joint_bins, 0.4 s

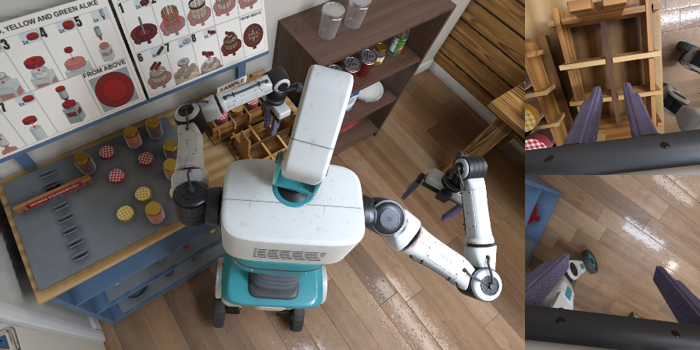R joints -60 56 83 132 -90 114 -140, 190 -484 1007, 0 0 -100, -50 -86 0, 128. L joints 77 13 -73 82 75 -103 10, 490 36 961, 0 1 -100, -82 -57 0, 32. Torso joints 399. Base. Camera -311 116 2054, 48 -5 -88, 4 -100 8

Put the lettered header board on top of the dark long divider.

128 128 128 128 128 128 128 255 131 147 134 124 131 126 105 63 128 128 128 128
